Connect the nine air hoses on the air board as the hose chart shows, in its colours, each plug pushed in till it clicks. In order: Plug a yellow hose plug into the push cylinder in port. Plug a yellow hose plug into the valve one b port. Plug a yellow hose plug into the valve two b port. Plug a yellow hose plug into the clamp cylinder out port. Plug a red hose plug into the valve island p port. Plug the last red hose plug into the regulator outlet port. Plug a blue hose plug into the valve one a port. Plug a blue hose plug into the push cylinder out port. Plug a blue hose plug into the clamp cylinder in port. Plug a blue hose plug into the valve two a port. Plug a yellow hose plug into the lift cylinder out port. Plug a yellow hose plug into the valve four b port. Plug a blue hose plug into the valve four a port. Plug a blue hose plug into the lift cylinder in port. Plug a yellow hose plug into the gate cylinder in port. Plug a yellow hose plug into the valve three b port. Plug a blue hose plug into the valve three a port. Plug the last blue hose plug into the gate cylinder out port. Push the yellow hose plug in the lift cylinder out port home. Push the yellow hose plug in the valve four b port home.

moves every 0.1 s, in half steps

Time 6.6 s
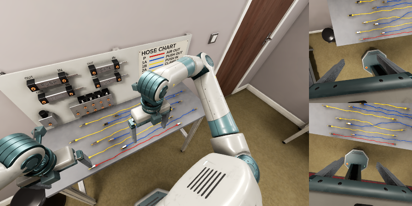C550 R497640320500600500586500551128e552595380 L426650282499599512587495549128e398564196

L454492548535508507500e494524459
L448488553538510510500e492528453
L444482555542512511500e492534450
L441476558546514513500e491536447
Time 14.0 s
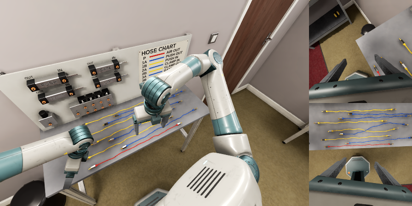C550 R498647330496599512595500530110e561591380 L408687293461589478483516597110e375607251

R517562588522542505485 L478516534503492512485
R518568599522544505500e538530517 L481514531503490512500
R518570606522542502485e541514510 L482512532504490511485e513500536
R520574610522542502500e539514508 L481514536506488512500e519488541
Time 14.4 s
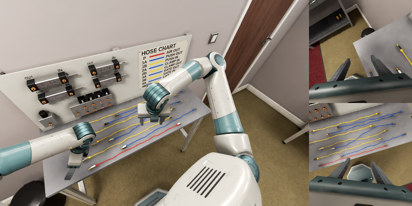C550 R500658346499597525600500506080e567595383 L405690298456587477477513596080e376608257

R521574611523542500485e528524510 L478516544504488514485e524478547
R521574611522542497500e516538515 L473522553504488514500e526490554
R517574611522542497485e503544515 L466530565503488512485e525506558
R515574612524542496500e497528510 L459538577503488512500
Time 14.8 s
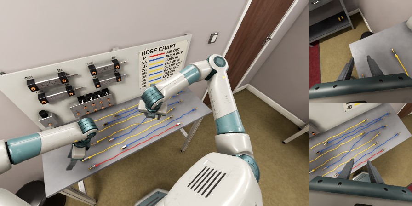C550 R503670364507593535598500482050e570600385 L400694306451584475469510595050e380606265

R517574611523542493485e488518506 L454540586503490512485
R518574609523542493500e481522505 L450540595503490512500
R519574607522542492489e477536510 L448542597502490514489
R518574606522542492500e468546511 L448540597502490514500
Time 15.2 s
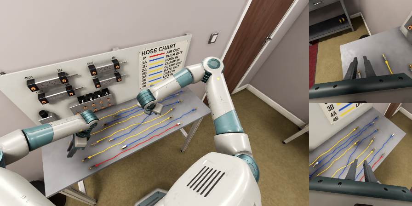C550 R505683382520588543591500459024e568604386 L392701321448581472462507592024e385611276

R516572605520542491500 L454538593502490514500
R517572603520542488500 L457532583503490512500
R520570603518542487500 L461528568503492512500
R523570603518540487500 L466520555501492511500
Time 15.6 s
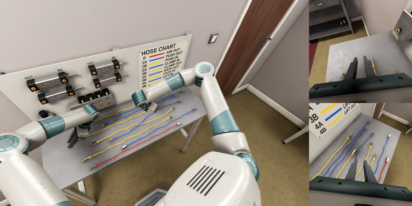C550 R508695400536582545578499438024e562612387 L384707336444577469456504589024e391617287

R524568604518540487500 L475518544500492513500
R523566600517540485500 L480512538500490513500
R518560593514536486500 L482512532500490513500
R513546574512528489500 L487510526
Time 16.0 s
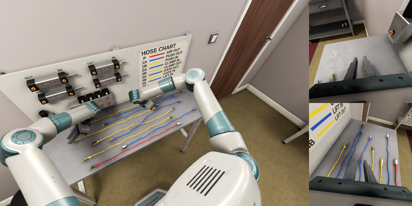C550 R511706417553574542562500422024e554622388 L380710343441573465450502587024e396622294

R508532550509520492500 L491508518501494506500
R504516527
hold
hold
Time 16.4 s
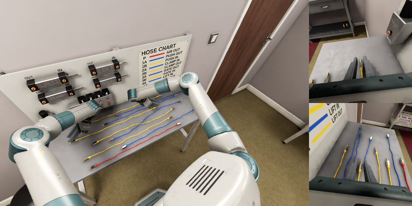C550 R512711423559570539555500416024e550627387 L379711345440571463448500585024e398624297

R500498500500500500500
hold
hold
R500498497
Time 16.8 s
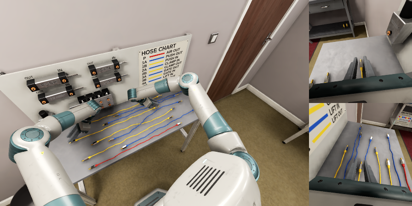C550 R512711424559570539555500416024e549627387 L379711345440571463448500585024e398624297

hold
hold
R501496496 L500498497
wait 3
R502508494500506500500 L505510497500502503500
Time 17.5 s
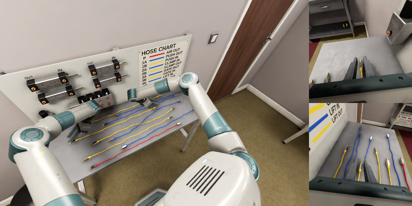C550 R512711423559570539555500416024e549627387 L378711345440571463448500585024e398624296

R505520491499510502500 L510522497
R505534491499510502500 L511534499
R503538492500508500500 L508536499500502500500
R504528495500506500500 L506526499
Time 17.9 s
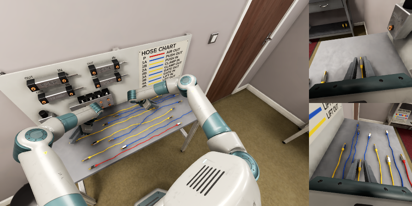C550 R512716422561571535550500413024e548631387 L380716345439571464449500586024e399627298

hold
R502502497
R502500497500500500494
hold
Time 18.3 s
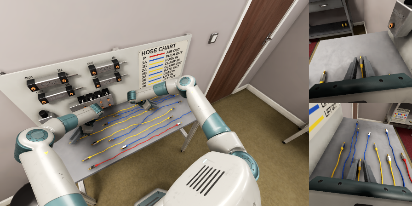C550 R513717422562571535549500413018e548632387 L380717345439571464449500586024e399628298

hold
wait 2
R498498499 L502498497
R497500500 L502500497
R499508502 L502508497
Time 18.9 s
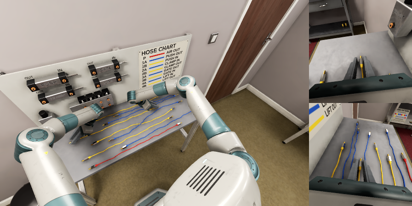C550 R512717422562571535549500413018e547632387 L380718345439571464449500586024e399628298

R499514502 L501516498
R500514500
hold
R500502497502500501500 L501502498
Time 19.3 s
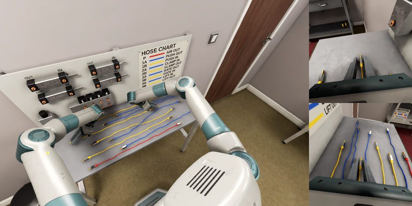C550 R512719423562570535549500413018e547634386 L380719345439571464449500586024e399630298

hold
hold
R501502498500500500482 L501502498500500500476
hold
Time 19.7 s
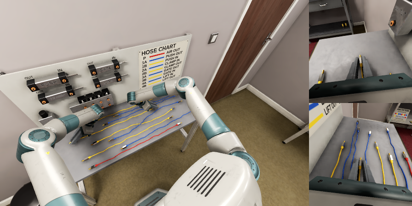C550 R512719422562570535549500413015e547634386 L380719345439570464449500586015e399630299

hold
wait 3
R498482499499498502500 L504482501501502498500
R493462499499494502500 L507460501501506498500
R485432506499484502500 L506424505501516498500
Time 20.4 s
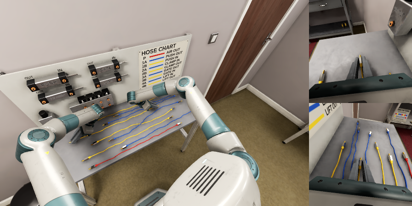C550 R512718423561571535550500413014e547632386 L380718346439571465450500587014e399628298

R477416513502474501500 L503400505500526500500
R468422518502464501500 L499390507500536500500
R456442516500458500500 L493390505499542502500
R438466501500454500500 L488386503499546502500
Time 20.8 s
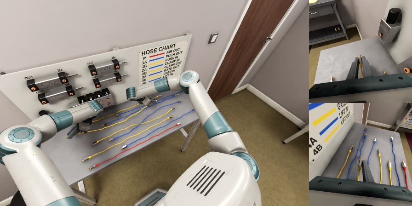C550 R507706425554571546564500424014e549623386 L380701347433571477467500594014e395615292

R415480481501452498500 L483378499500546500500e472408432
R398486462501452498500 L481372492500546500500e470408419
R388484451502454501500 L480372487500546500500e470412412
R398482455502460501500 L484392485500538500500
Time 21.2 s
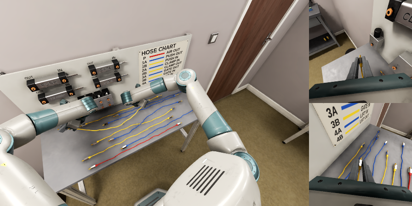C550 R492703421540570559582500443014e543620384 L377682346430571495493499600014e390600279

R420486462499470502500 L489418488500530500500
R453490478500482500500 L497450495
R477496490 L498474499499508502500
L502490501
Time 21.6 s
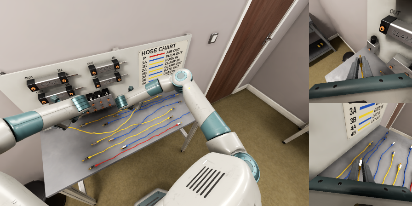C550 R481701416532570564589500455014e538619382 L376671345430571505506500600014e388594271

R500498497499498502500
R502498497
hold
R504498498500500500500
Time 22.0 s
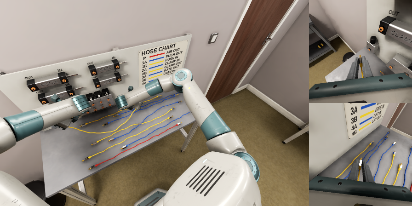C550 R481701416531571563590501456014e538618382 L376671345429571505506500600014e388593271

hold
hold
R504500501
hold
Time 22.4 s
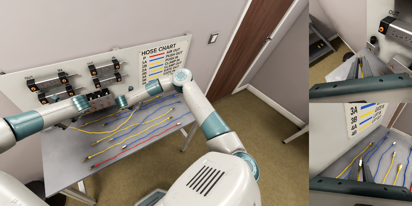C550 R481701416531571563590500455014e538618382 L376671345429571504506500600014e388593271

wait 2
R503498500
R501498498
R488494493500494500500 L501486498500506500500
R468492485500488500500 L501470498500512500500
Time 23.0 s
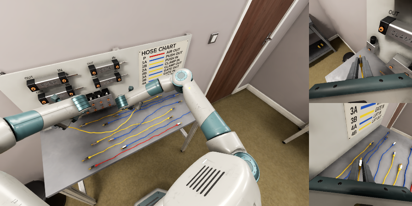C550 R481701416531571564590500456014e538618382 L376671345429571505507500600014e388593270

R437486470500476500500 L500446497500524500500
R406482458502466501500 L499430494500534500500
R386480447502458501500 L498422493500542500500
R375484441502456501500 L498424493500544500500
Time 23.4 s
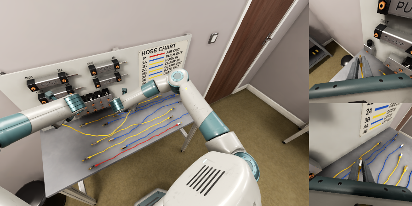C550 R468699410520571568596501471014e531617379 L375661345431571516523500597014e385589261

R372488442500454500500 L500430497500546500500
R371492443500454500500 L503438500500546500500
R371496443500452500500 L508448503500546500500
R372500442500452503500 L510458503500546500500e481502428
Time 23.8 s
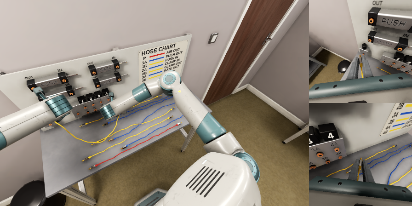C550 R447698401503570571600500496014e521617373 L375651345438571533548500588014e382587247

R372504442500452503500 L512464504500546500500
R372504442500452503500 L513470506500546500500
R374506440500452500500 L513476506502546501500
R375508439500454500500 L513480506502546501500
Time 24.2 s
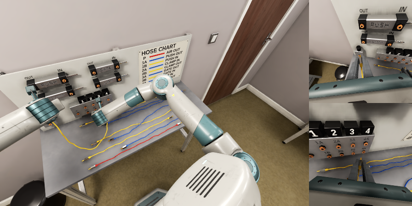C550 R426699391484570569597500523014e512618367 L376646345449571548569500573014e379588235

R381508438499456502500 L511486506500544500500
R391506441500458503500 L509490505500542500500
R413502451500466503500 L509494505500532500500
R441502465500476503500 L509494502500524500500
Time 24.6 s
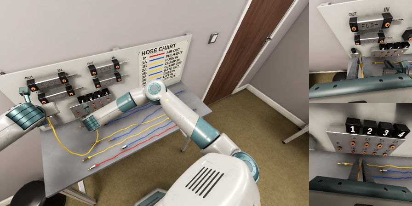C550 R407701382468570563589500545014e505621362 L377645346461571559584501555014e376593227

R465500480500486503500
hold
R497498495500496500500
hold
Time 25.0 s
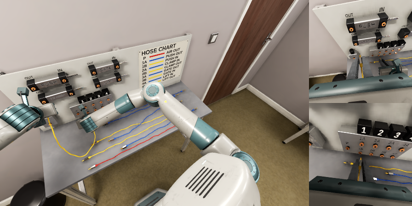C550 R403701379464570561587501550014e503622360 L378645347465571561587500550014e375594225

hold
hold
R495498506
R487498513498500499500
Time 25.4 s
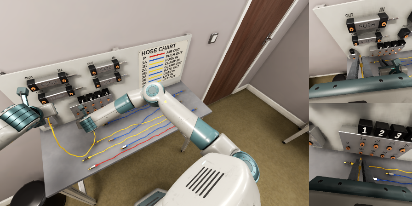C550 R402701379464570561586501551014e503622360 L378645346465571561587500550014e375594225

R485500519
R485500522
R488498521
R492498519
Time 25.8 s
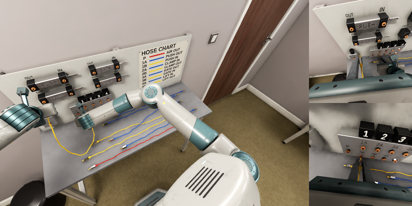C550 R399701383464571561586500551014e502624359 L378645346465571561587500550014e375594225

R495496516
R496496512
hold
R499500507
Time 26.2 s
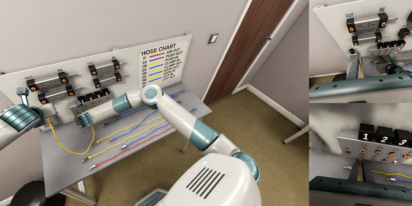C550 R398701384464571560586500551014e501624359 L378645346465571561587500550014e375594225

hold
hold
R498500512
R492500519
R490500525
